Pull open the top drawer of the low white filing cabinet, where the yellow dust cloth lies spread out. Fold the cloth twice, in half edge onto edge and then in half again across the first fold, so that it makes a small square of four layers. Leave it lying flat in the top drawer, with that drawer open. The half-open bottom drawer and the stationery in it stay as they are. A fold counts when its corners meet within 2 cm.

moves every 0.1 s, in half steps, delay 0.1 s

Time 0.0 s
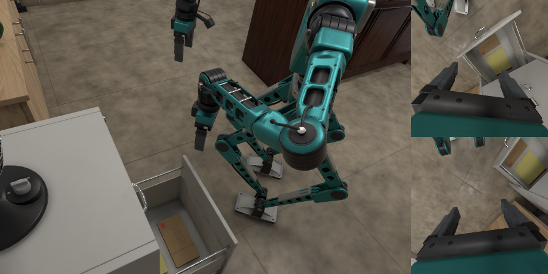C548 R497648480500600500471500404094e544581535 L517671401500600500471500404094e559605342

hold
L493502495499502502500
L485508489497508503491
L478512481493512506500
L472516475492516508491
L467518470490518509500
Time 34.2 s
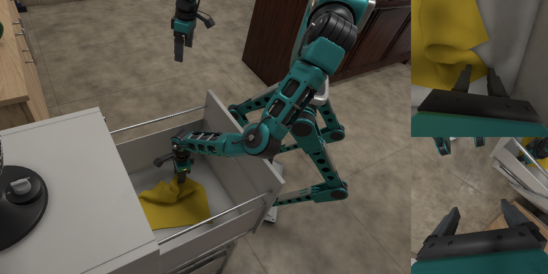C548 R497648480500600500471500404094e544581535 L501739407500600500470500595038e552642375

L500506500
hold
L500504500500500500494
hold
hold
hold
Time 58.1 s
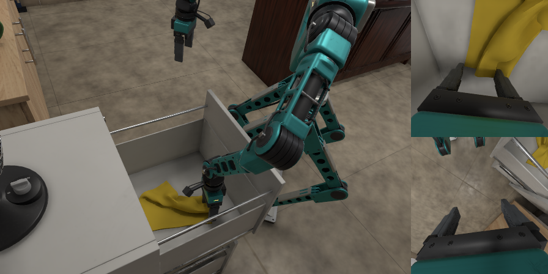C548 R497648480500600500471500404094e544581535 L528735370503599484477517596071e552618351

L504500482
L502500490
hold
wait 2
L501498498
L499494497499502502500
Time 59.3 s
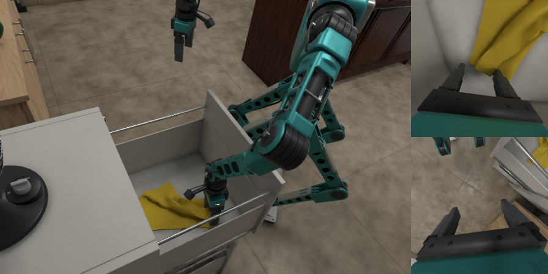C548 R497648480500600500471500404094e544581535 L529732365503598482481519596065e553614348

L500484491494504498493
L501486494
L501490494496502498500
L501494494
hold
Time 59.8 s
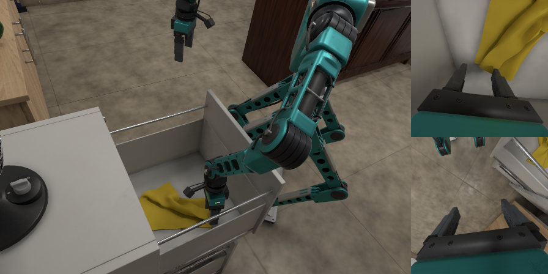C548 R497648480500600500471500404094e544581535 L529728363504597478484522596058e553612347

hold
hold
L496496505502494501500
L492492509501488503503
L487490510503484503500
L486488511504482502497
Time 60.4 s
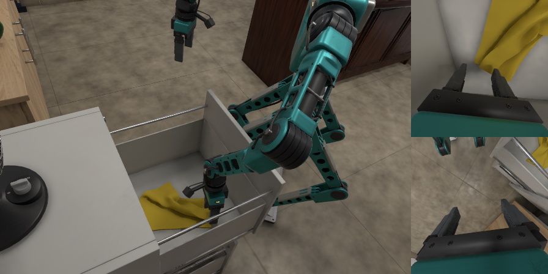C548 R497648480500600500471500404094e544581535 L528727365504598480476521595058e553611347

L484486513504480502500
L482486516503478503500
L479486517505476504500
L479486517506474502496
L479486517506474502500
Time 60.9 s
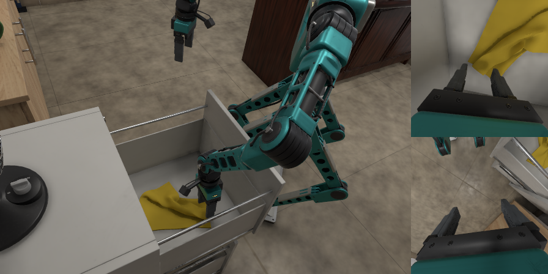C548 R497648480500600500471500404094e544581535 L523723368505599484458517589051e552610347

L479486519505472504500
L479488519505470504500
L476492520507470505496
L474498519505468504500
L472500520503466503500
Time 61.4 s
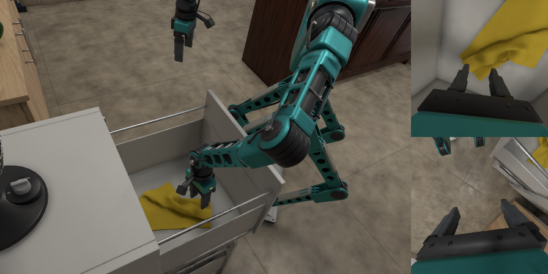C548 R497648480500600500471500404094e544581535 L517720373505599490434510574047e551611348

L472500520503466503500
L473502521503466503496e485510513
L473502523503466503500
L473500523503466503500
L473502523503464503500
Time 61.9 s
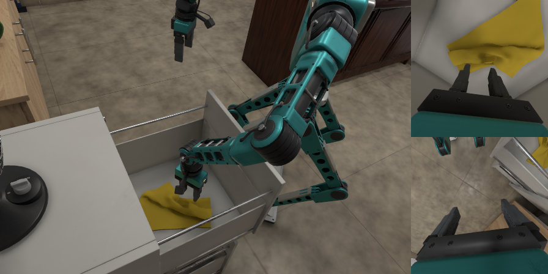C548 R497648480500600500471500404094e544581535 L508721380504600495411506546043e548614351

L473502523501464503500
L473502523501464503500
L472504520503464503503
L473504521503464503500
L476502520503466503497
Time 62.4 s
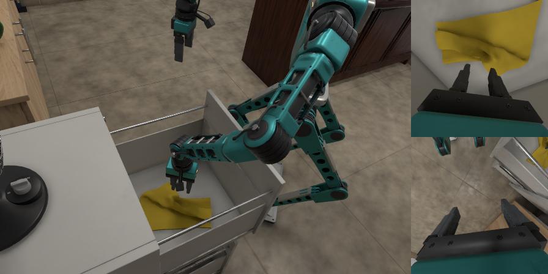C548 R497648480500600500471500404094e544581535 L501722385503600498401503516046e545619356

L477502518500466504500
L476504520501466503500
L479504519501468503500
L481502518501470503500
L482504516501470503500
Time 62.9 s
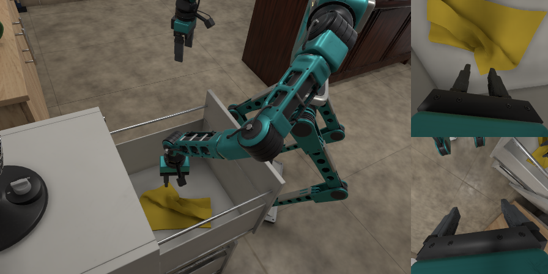C548 R497648480500600500471500404094e544581535 L494722391500600500402500481041e544623360

L482510516502470501500
L485512513500472500500
L488512512500474500500
L489514510500476500500
L489514510500478500500
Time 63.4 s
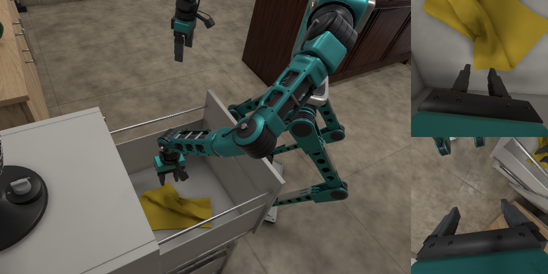C548 R497648480500600500471500404094e544581535 L490725394500600500410500457041e542627365

L491514511500480500500
L492512509500482500500
L492510509500484500500
L491508505499486502500
L497506503500492500500
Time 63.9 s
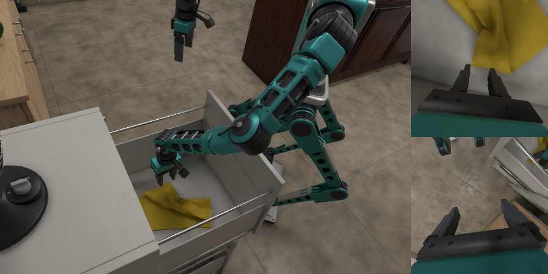C548 R497648480500600500471500404094e544581535 L488729397500600500419500442041e540630370

hold
hold
L503510499
L504522500
L508526501
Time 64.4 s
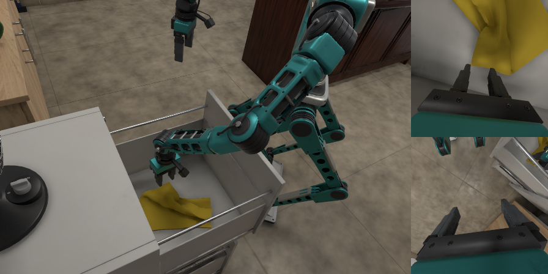C548 R497648480500600500471500404094e544581535 L488731397500600500420500440041e540631372

L507524499499500502500
L503522499
L500520500
L500518500
L500516500
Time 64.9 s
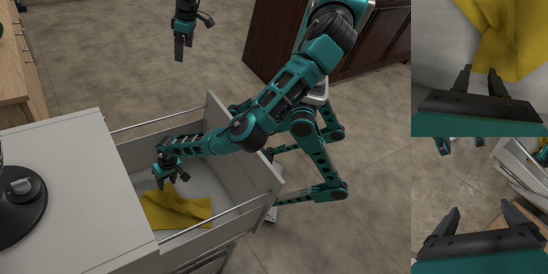C548 R497648480500600500471500404094e544581535 L489737397500600500420500440041e541634375

L499512502
L497510501
hold
L500504500
hold
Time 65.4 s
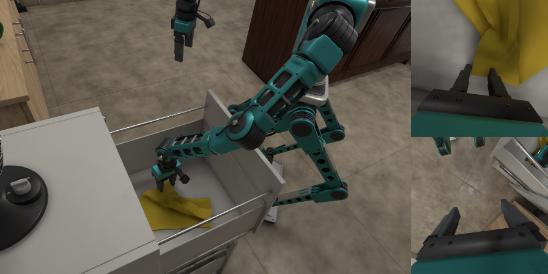C548 R497648480500600500471500404094e544581535 L488739397499600500420499440041e540635378

hold
L501504498501500498495
hold
L499504497500500500494
L500504500500500500494
L501504498
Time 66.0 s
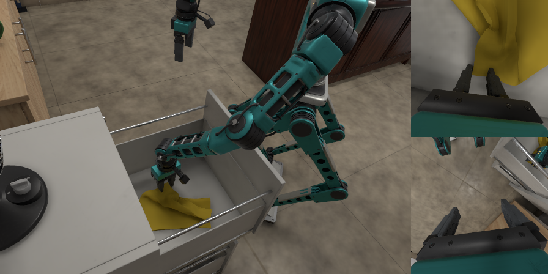C548 R497648480500600500471500404094e544581535 L488739397499600500420499440031e540636378

L501504498501500498494
hold
L501504498501500498495
hold
L501504498500500500500
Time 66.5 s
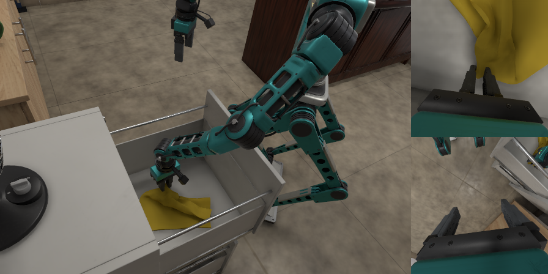C548 R497648480500600500471500404094e544581535 L487739396500600500420500440020e540636378

hold
hold
L501504498500500500496
L499504497
L499504497501500498496
L499504497501500498494
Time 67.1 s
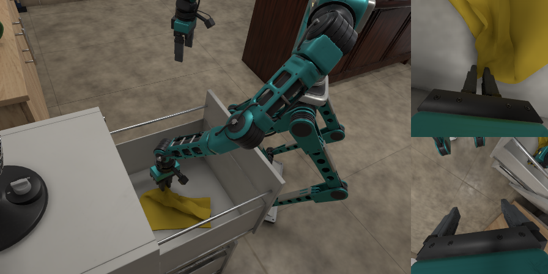C548 R497648480500600500471500404094e544581535 L487739396500600500420500440013e540636379

L501504498500500500497
L501504498500500500497
hold
L501504498500500500497
hold
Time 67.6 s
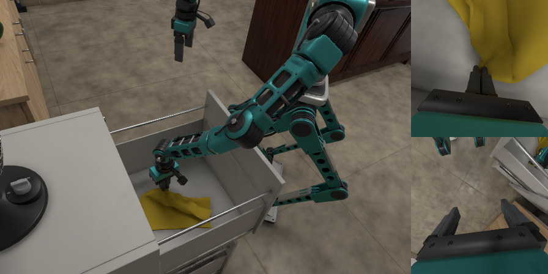C548 R497648480500600500471500404094e544581535 L486739395499600500420500440005e540636379

L501504498
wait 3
L500492496500496500500
L497478492500492500500
L494466489500490500500
L492462488499488502500
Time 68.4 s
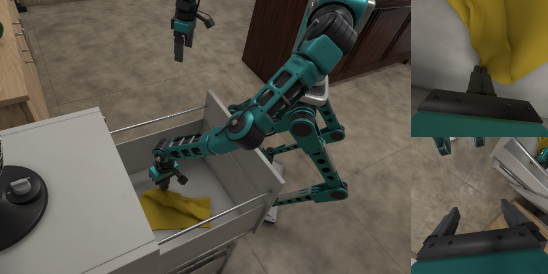C548 R497648480500600500471500404094e544581535 L486736394499600500423499437005e540633375

L494466484498484504500e500476470
L495472482498482504500e500478474
L491476481498480504500
L491478481499478506500
L490480478499478508500
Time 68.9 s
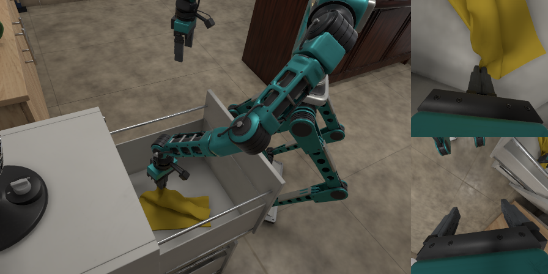C548 R497648480500600500471500404094e544581535 L484727389495600498436495423004e541628367

L489480476499476508500
L489484476499476508500
L490488474499476508500
L488492473499474508500
L487494470498474510500
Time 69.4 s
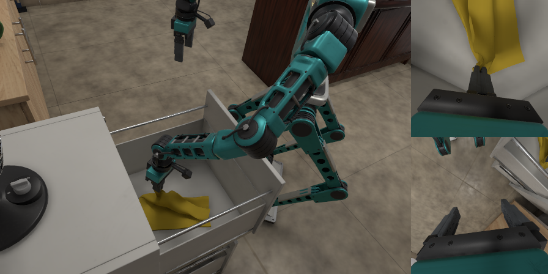C548 R497648480500600500471500404094e544581535 L481723383489599495453490412004e543625363

L486498472498476510500
L485500474500478511500
L484502471499478513500
L482502470499478513500
L483502473499478513500
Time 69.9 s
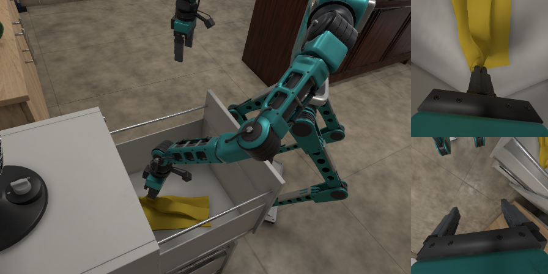C548 R497648480500600500471500404094e544581535 L477723375480597490476485404003e545626362

L485506474500480511500
L486508472500482511504
L485508474500482511500
L486512477500484511500
L487516479500486509500
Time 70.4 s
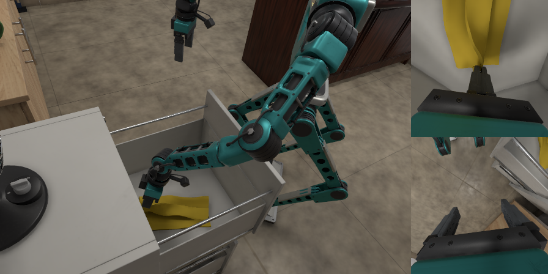C548 R497648480500600500471500404094e544581535 L473724367472595486495484401003e545628363

L489516480500488509500
L491516485499492506500
L497510492498496504500
L499502497499498502500
hold
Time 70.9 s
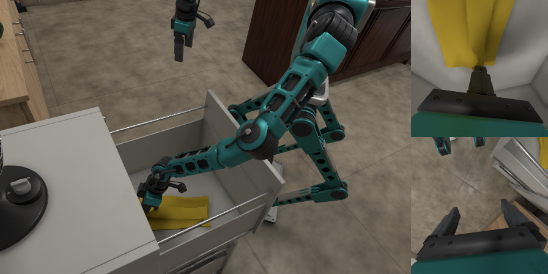C548 R497648480500600500471500404094e544581535 L471728363468593483504483401003e545630365

hold
L500502496
L501506492
L502508490501498503500
L504508486
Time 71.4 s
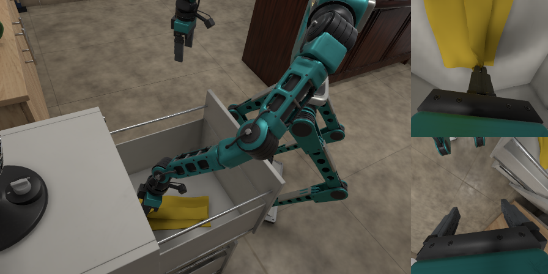C548 R497648480500600500471500404094e544581535 L472729362467593483505484401003e545630366

L502508486499498502500
L502508486499496502500
L500508485
L500508485499498502500
L500508489
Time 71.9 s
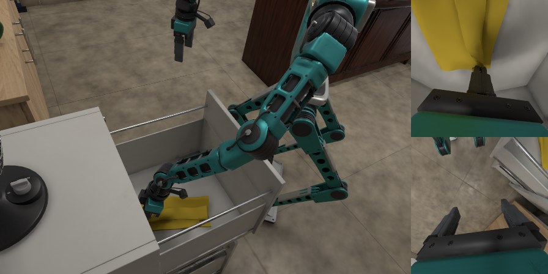C548 R497648480500600500471500404094e544581535 L472731358466592482507484402003e546631367

L500508489
hold
L501500498500498500500
hold
L500500500
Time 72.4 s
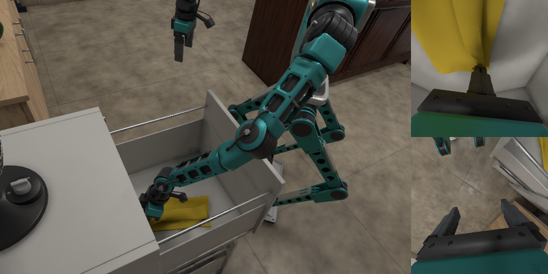C548 R497648480500600500471500404094e544581535 L472732357466592482508484402003e545632367

hold
hold
L498504499
L498510499
L499512497
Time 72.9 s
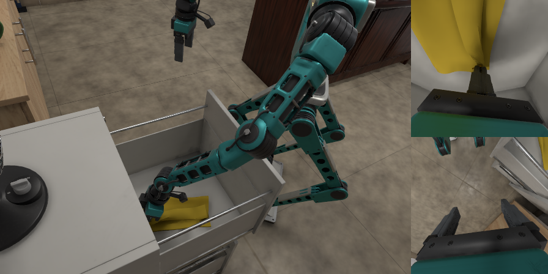C548 R497648480500600500471500404094e544581535 L472733357466592482508484402003e545633369

L499510497502500501540
L498504499502500501540
L498502499500500500540
L500500500498500499540
L500500500500500500540
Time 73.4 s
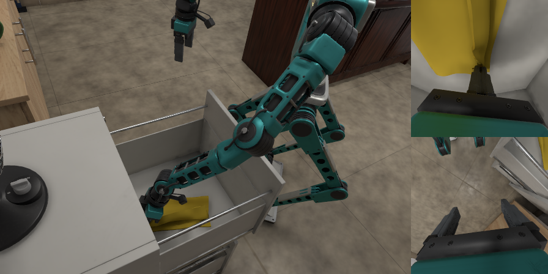C548 R497648480500600500471500404094e544581535 L472735356466592482508484402003e544634371

L501500498500500500540
L500500500500500500540
L500500500500500500537
hold
hold
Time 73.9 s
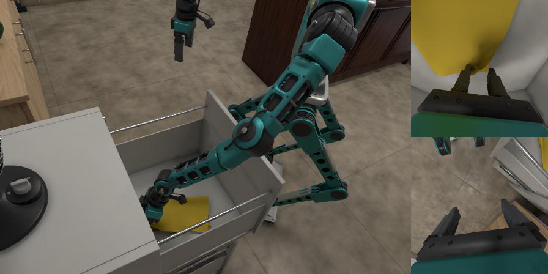C548 R497648480500600500471500404094e544581535 L472734356466592482508484402048e544634371

hold
hold
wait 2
L502500496
L502500490
L503500484
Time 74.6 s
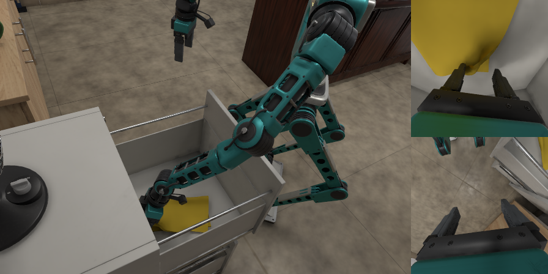C548 R497648480500600500471500404094e544581535 L472734356466592482508484402062e544633370

L504498480
L507494479
L510490482
L510488487501500498500
L507486488502498496500
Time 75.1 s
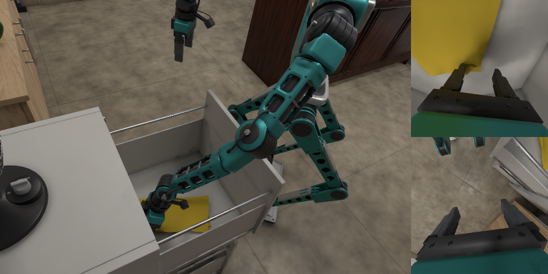C548 R497648480500600500471500404094e544581535 L474733350467593482508484402062e546632366

L508484492504498495500
L511482494504496495500
L511480496504496495500
L510478498504498495500e502476475
L511480500502498494500
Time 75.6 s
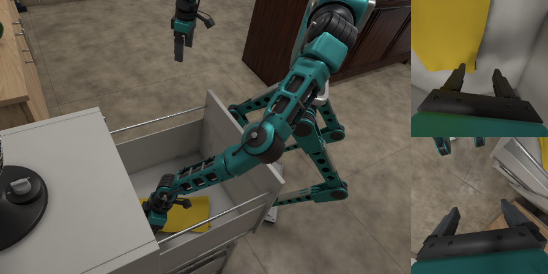C548 R497648480500600500471500404094e544581535 L477727349471595485510488401062e548627360

L511482505502496496500
L511484505503498497500
L508486501503498497500
L504492502
hold
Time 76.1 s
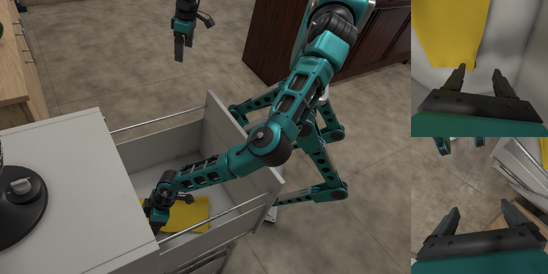C548 R497648480500600500471500404094e544581535 L479723350474596486512489401062e550623356

hold
L501498503499508497494
L504494506497514497500
L506492507498518495494
L507492505498520495500
